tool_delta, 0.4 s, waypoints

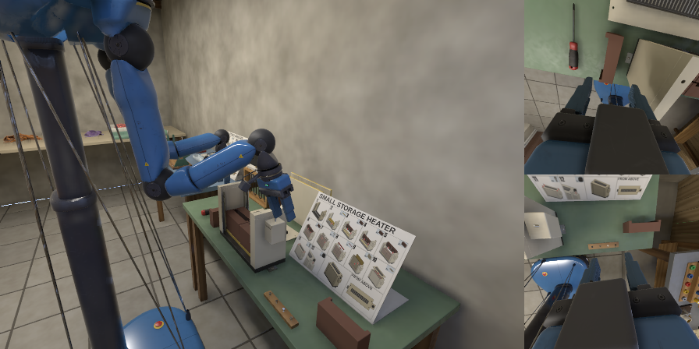R 65 371 728, 30 96 -2, 61 -21 -77, 47. L -190 475 1283, 0 100 -1, 54 0 -84, 68. Base. Camera 708, 0 32 95, 100 0 0

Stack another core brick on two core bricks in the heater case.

R500500500 L494497594500500503505 B500500500
